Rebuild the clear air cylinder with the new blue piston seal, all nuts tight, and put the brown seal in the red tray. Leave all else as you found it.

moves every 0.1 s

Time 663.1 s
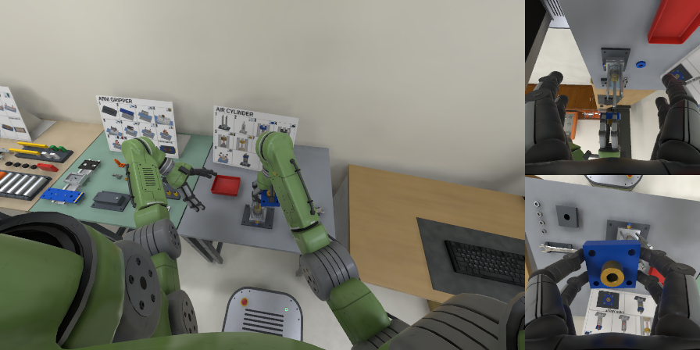C554 R510649335500600500400500500062t518461646i518539646m482539646r482461647e537615269 L447654345564576490515500599127t518574647i518426647m482426647r482574647e440609282

R524501488499489499500
R521503489499488500500
R516506491500486500500
R513508494500484500500
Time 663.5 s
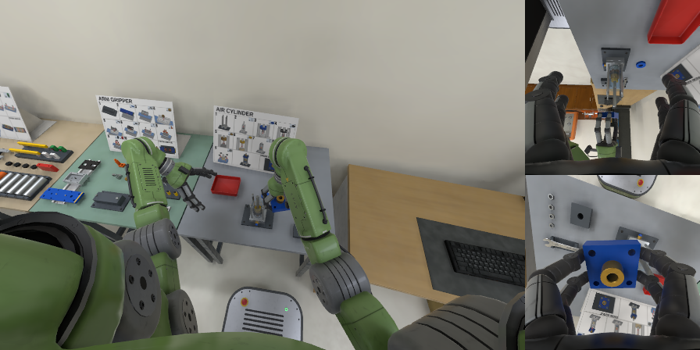C554 R518651332500600500402500481062t518461646i518539646m482539646r482461647e542615264 L447654345564576490515500599127t518574647i518426647m482426647r482574647e440609282

R509511495500483499500
R506511495500482499500
R505512495500482500500
R505512495500482500500
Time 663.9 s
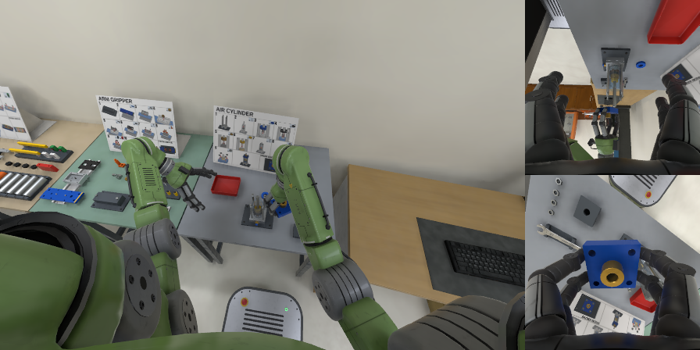C554 R520657330500600500410500456062t518461646i518539646m482539646r482461647e543618261 L447654345564576490515500599127t518574647i518426647m482426647r482574647e440609282

R506512495500482500500
R506511496500482500500
R506512496500482500500
R505512496500482500500i500476495r500525495
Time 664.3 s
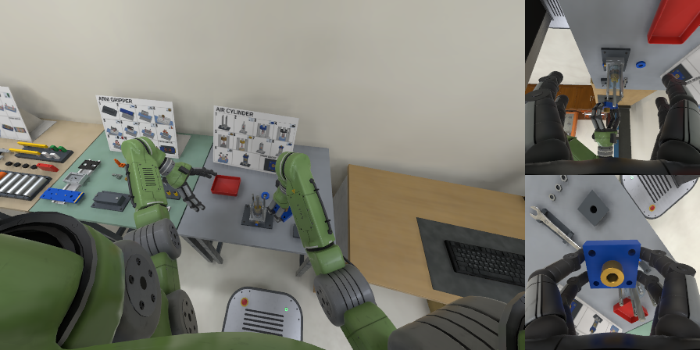C554 R522662329500600499424500434062t518461646i518539646m482539646r482461647e544620258 L447654345564576490515500599127t518574647i518426647m482426647r482574647e440609282

R505512495501482500500
R505512496501482500500
R505513495500482500500
R504514496500482500500
